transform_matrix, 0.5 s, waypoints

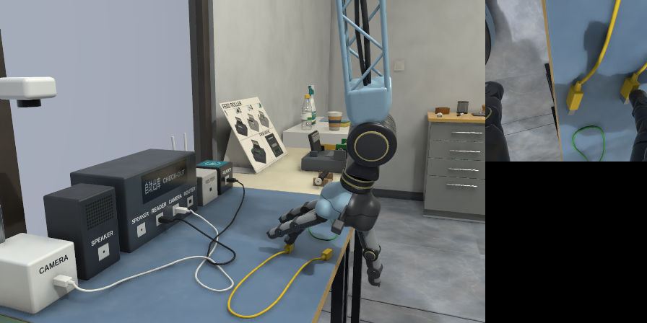R 511 -137 9, 19 -29 -94, 90 -34 28, 152, tips 0 -93 176, 30 125 157, 0 93 177, -30 125 156. Camera 603 678 382, 11 -97 -21, -99 -11 -1
matrix: 0.398 0.898 0.188 0.511 0.896 -0.336 -0.291 -0.137 -0.198 0.284 -0.938 0.009; gripper: 0.152; thumb: 0.000 -0.093 0.176; index: 0.030 0.125 0.157; middle: 0.000 0.093 0.177; ring: -0.030 0.125 0.156

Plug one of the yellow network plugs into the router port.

matrix: 0.394 0.901 0.180 0.503 0.897 -0.335 -0.288 -0.134 -0.199 0.275 -0.941 0.008; gripper: 0.147; middle: 0.000 0.086 0.180
